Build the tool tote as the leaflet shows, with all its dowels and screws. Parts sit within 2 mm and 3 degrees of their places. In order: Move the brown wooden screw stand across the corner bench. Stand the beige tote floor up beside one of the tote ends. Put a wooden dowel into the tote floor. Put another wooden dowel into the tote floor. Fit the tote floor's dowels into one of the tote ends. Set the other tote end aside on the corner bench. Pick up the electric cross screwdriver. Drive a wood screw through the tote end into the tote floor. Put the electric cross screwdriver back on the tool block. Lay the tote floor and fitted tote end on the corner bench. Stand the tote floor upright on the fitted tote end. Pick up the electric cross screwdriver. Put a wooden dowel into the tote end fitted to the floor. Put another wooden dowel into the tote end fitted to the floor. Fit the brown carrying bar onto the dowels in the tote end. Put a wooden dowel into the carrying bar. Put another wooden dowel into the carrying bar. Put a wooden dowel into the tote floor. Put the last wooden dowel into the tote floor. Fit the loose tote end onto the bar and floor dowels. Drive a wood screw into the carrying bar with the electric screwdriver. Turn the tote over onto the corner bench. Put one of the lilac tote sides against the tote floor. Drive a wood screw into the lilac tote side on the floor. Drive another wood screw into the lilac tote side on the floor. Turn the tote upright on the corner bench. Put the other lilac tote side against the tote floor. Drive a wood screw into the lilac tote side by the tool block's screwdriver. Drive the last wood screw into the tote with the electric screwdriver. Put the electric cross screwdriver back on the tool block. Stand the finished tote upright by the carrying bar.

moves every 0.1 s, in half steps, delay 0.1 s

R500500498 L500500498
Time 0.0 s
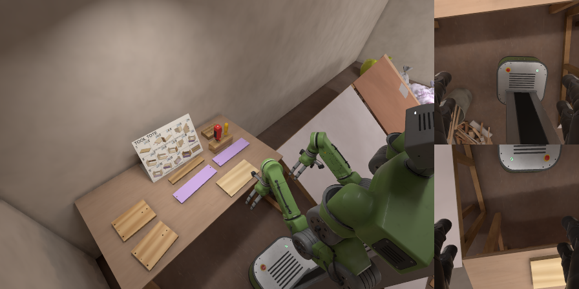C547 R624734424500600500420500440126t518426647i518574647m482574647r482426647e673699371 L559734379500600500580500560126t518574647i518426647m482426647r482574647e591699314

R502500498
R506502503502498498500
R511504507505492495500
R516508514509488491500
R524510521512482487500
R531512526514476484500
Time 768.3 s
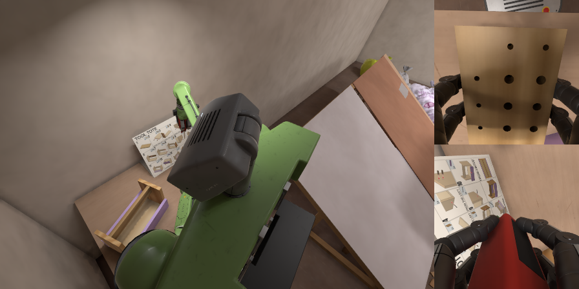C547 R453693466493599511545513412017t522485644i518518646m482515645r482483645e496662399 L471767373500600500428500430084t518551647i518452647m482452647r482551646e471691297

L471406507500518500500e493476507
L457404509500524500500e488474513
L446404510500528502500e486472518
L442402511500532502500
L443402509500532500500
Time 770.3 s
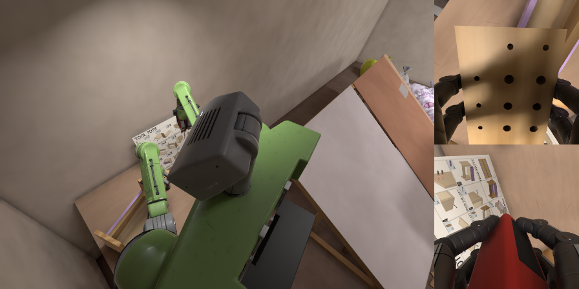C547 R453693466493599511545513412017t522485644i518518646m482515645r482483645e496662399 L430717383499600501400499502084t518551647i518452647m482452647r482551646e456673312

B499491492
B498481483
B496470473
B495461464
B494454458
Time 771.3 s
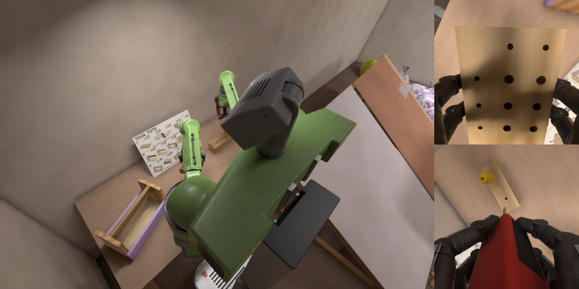C547 R508693497494599512527513405017t522485644i518518646m482515645r482483645e541662425 L468717420499600501402499522084t518551647i518452647m482452647r482551646e483673347

B493452456
B495459461
B496467469
B497476478
B498486488
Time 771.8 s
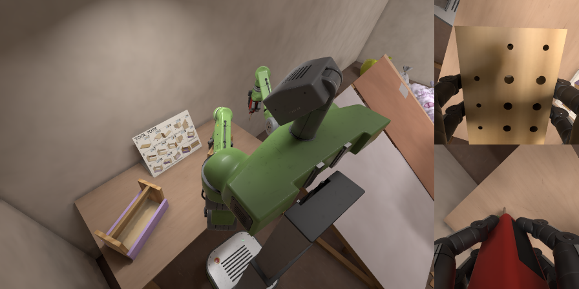C547 R560693514496599513511513401017t522485644i518518646m482515645r482483645e575662436 L508717445499600501407499538084t518551647i518452647m482452647r482551646e507673368

B501493493
B507492491
L496496496500500498500 B516484481
B525474470
B532465460
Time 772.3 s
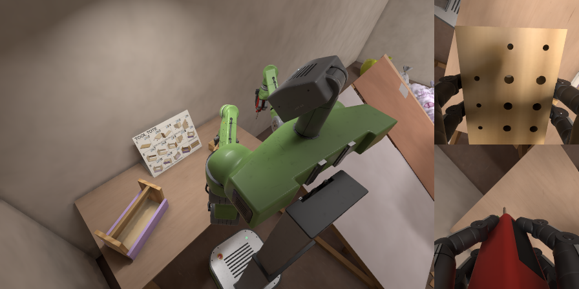C547 R568692516497599514507514401017t522485644i518518646m482515645r482483645e584662441 L514716449500600501409499541084t518551647i518452647m482452647r482551646e512673377

B538457452
B542451446
B544449444
B543450444
B541452446
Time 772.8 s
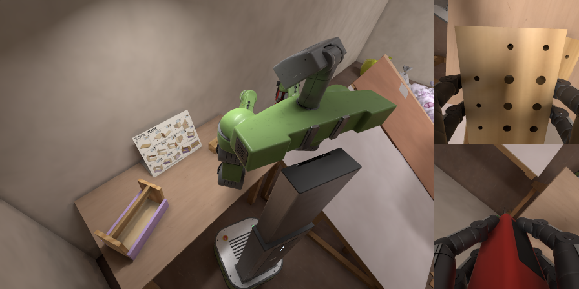C547 R606694542499599513491513401017t522485644i518518646m482515645r482483645e610662464 L541717484500600500417500555084t518551647i518452647m482452647r482551646e528672413

B538457451
B533463457
B527470466
B519479476
B510489487
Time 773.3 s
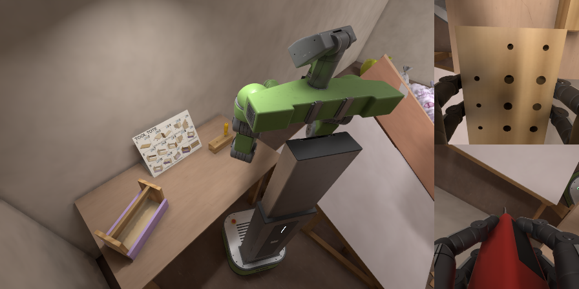C547 R652694560501599513473513405017t522485644i518518646m482515645r482483645e638662481 L578717515500600500429500570084t518551647i518452647m482452647r482551646e548672444

hold
hold
hold
R498496498
hold
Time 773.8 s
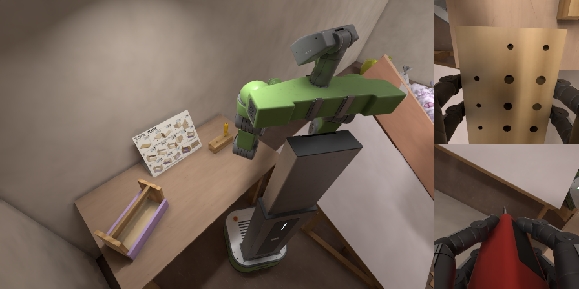C547 R657693560502599514471514405017t522485644i518518646m482515645r482483645e641662482 L582716517500600501430500572084t518551647i518452647m482452647r482551646e551673448

hold
hold
hold
hold
hold
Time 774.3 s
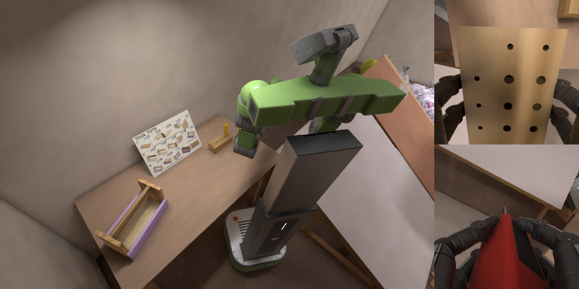C547 R658694561502599513470513405017t522485644i518518646m482515645r482483645e642662483 L583717518500600500430500572084t518551647i518452647m482452647r482551646e552672448

hold
R500500498 L500500498
R502506500e502506504 L502504500e502506504
L500504500
hold
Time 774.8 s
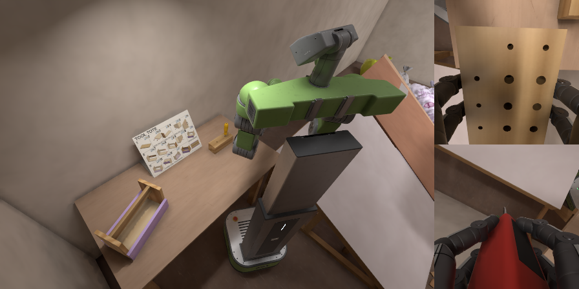C547 R657694561502599513471513405017t522485644i518518646m482515645r482483645e642663483 L583717518500600501430500572084t518551647i518452647m482452647r482551646e552673448

hold
hold
hold
R483496494500496500500 L486496500
R466498496500490500500e486492496 L471496507e497502506
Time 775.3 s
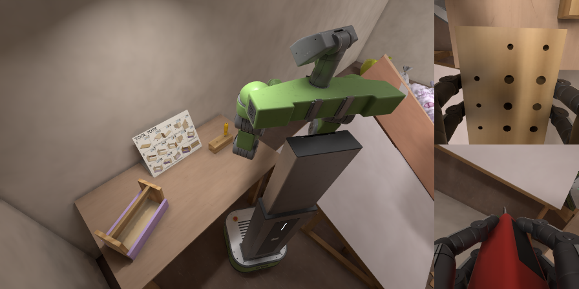C547 R657694561502599513471513405017t522485644i518518646m482515645r482483645e642663483 L582718518500600501430500572084t518551647i518452647m482452647r482551646e552674448

R436498495498480498500 L446496516e481502510
R412498492496474498500 L421494523
R391498489496468500500 L402494527
R385498488496464500500 L396492530
R381498488496462500500 L394492532
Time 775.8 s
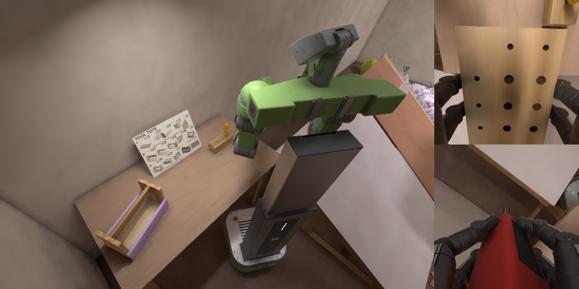C547 R641695560501599512488512401017t522485644i518518646m482515645r482483645e635662481 L568717523501600500430500572084t518551647i518452647m482452647r482551646e546674450

R382500490496464500500 L394494532
R384498490496464500500 L394496530
R386498491496464498500e453486509 L394494532
R384498490496464500500e450486510 L396494532
R381498488496462500500e448486512 L394494532
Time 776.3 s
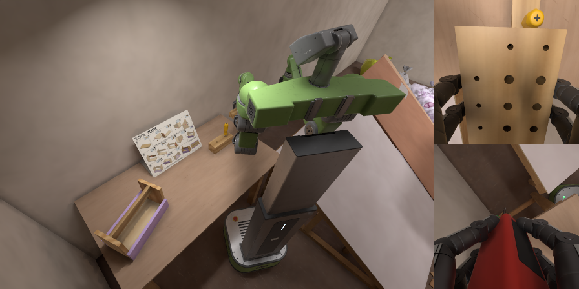C547 R610695558499600508521508403017t522485644i518518646m482515645r482483645e622661481 L540717532501600500430501572084t518551647i518452647m482452647r482551646e536673456

R381500488496462500500 L394496532
R384498490498464500500 L392494532
R392498491498466500500 L394492530
R404498491498470500500 L396494530502498502500
R428498492498478500500 L406494529
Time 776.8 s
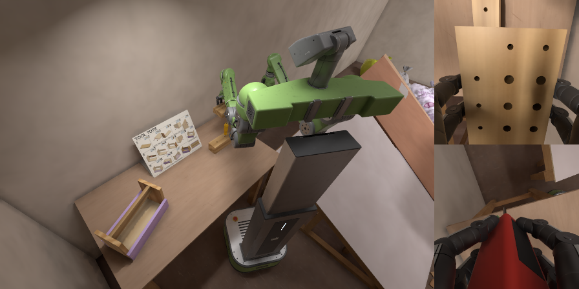C547 R583696556499600505549505413017t522485644i518518646m482515645r482483645e608658485 L515717540501600500430501572084t518551647i518452647m482452647r482551646e524671466

R457496493500486502500 L416494526
R483496494500492502500 L440494517
L463492510
L488492503
hold
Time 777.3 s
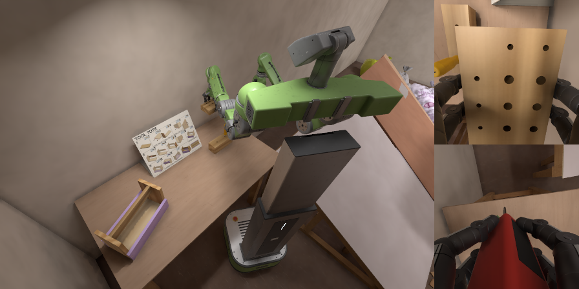C547 R568697555499600502562503422017t522485644i518518646m482515645r482483645e603656486 L492717547501600500430501571084t518551647i518452647m482452647r482551646e515666473

hold
hold
hold
hold
R504496496
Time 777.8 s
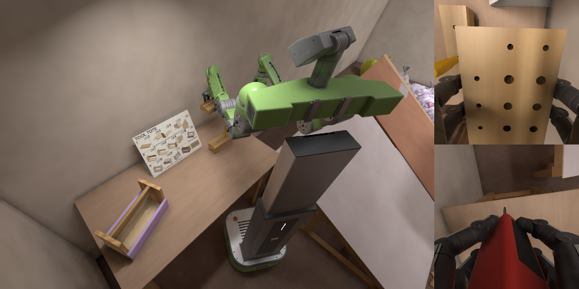C547 R569696555498600503562503422017t522485644i518518646m482515645r482483645e603656486 L492717548500600500430500571084t518551647i518452647m482452647r482551646e514666474

R506496497 L506496497
R508496497
hold
hold
hold
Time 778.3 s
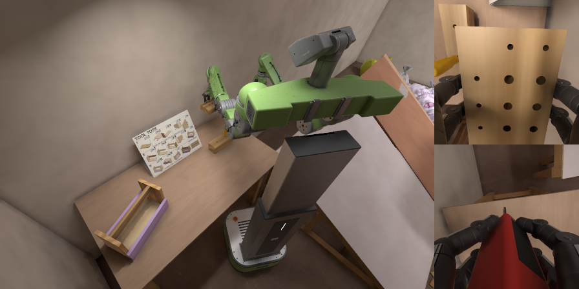C547 R570697555498600503562503422017t522485644i518518646m482515645r482483645e603656487 L492717548500600501430500571084t518551647i518452647m482452647r482551646e515666474

R500498496 L502496496
R500506496 L502504496
R502520496e497524506 L503518494e500520504
R504536496e497542506 L503534494e500538504
R504550496e499552506 L502548496e499550506
R502550498e500550504 L502550498e499548506
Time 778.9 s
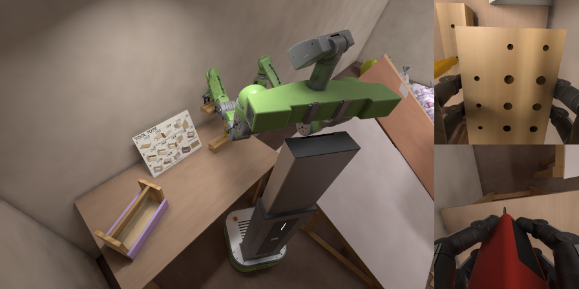C547 R570702555498600503562503422017t522485644i518518646m482515645r482483645e603661487 L492722547500600500430500571084t518551647i518452647m482452647r482551646e515671473

R502550496e500550504 L502548498e500548504
R502544496e498546504 L502544496e500546504
R502540496e498544504 L502540496e500542504
R502538496e498542504 L503538494e500540504
R502540496e498542504 L502538496e500540504
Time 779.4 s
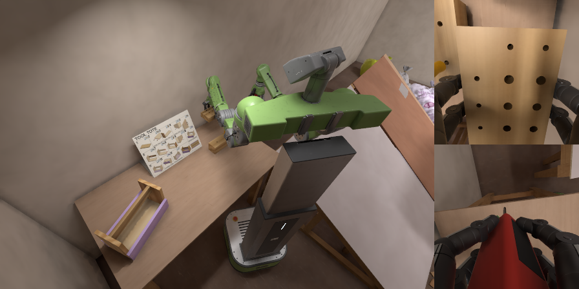C547 R570715556498600503562503422017t522485644i518518646m482515645r482483645e603674487 L492735548500600501430500571084t518551647i518452647m482452647r482551646e515684473

R502540496e498542504 L502536496e499540506
R502530496e497536506 L502528496e499536506
R502514496e497520506 L502514496m500543490r500453490e497522506
hold
hold
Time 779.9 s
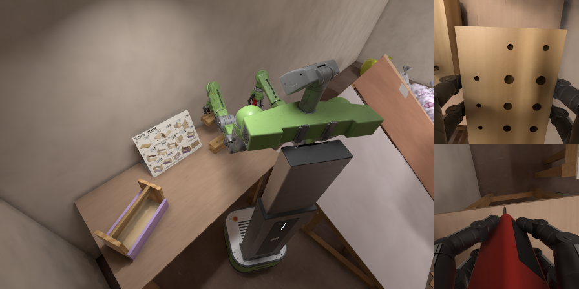C547 R570724556498600503562503422017t522485644i518518646m482515645r482483645e603684487 L492744548500600500430500571084t518551647i518452647m482452647r482551646e515694473

hold
hold
L502498498
L502510498
L502528498
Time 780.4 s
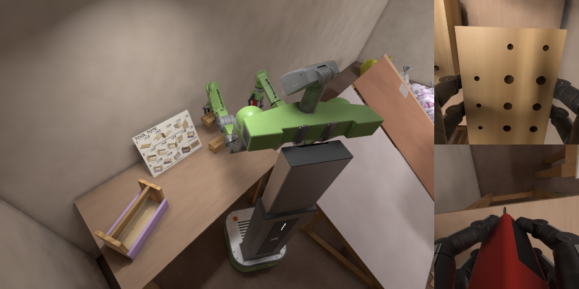C547 R570724555498600503562503422017t522485644i518518646m482515645r482483645e603684487 L492744548500600501430500571084t518551647i518452647m482452647r482551646e515694474

L500554496
L500574498
L500586496
L500588496
L501584494
